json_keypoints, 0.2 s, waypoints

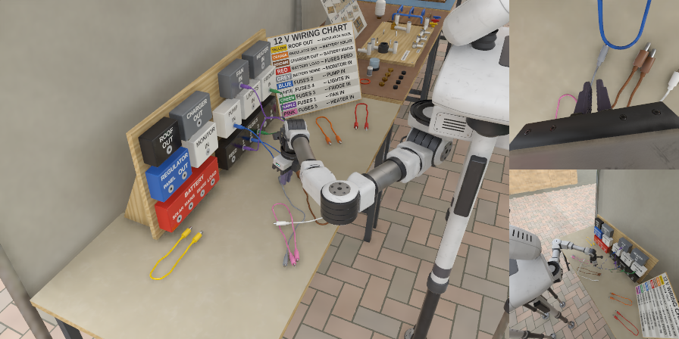R 663 47 55, 17 -5 -98, -31 -95 0, 10. Base. Camera 145 1166 1051, 39 -69 -61, -88 -46 -4
{"arm": {"points": [642.6, 53.7, 172.9, 667.5, 61.6, 54.8, 658.2, 32.9, 54.7]}, "base": [0.0, 0.0, 0.000]}

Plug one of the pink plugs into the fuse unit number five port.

{"arm": {"points": [622.5, 89.9, 184.7, 643.4, 107.0, 66.8, 646.1, 77.0, 66.8]}, "base": [-0.1, -0.3, 0.000]}
